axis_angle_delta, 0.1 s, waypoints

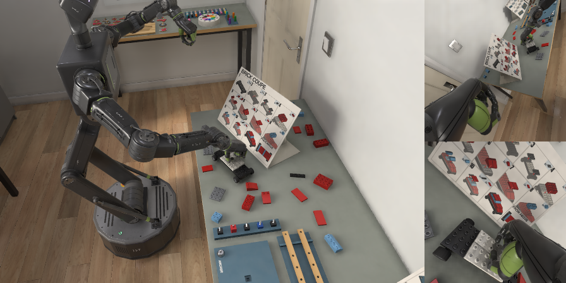R 577 -294 41, 3 -5 -100, 88 47 0, 8, tips 18 31 107, 18 62 107, 6 45 62, -10 43 56, -22 42 51. L 446 268 325, 0 0 -100, -77 64 -1, 0, tips 17 -42 106, 20 -51 108, 7 -45 64, -10 -42 57, -21 -42 52. Base. Camera 389 -1266 1061, 7 73 -68, 99 -14 -5

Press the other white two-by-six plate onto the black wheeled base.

right position: 0.0 0.0 0.0; rotation: 0.93 0.04 0.38 0.6; gripper: 0.0; thumb: 0.0 0.6 -0.3; index: 0.1 -0.5 -0.2; middle: 0.0 -0.1 0.1; ring: 0.0 -0.1 0.0; little: 0.0 0.0 0.0
left rotation: -0.22 0.36 0.91 0.2; thumb: 0.4 -2.0 -1.5; index: 0.4 1.8 -1.4; middle: 0.0 0.0 0.0; ring: 0.0 0.0 0.0; little: 0.0 0.0 0.0
base: 0.0 0.0 0.0
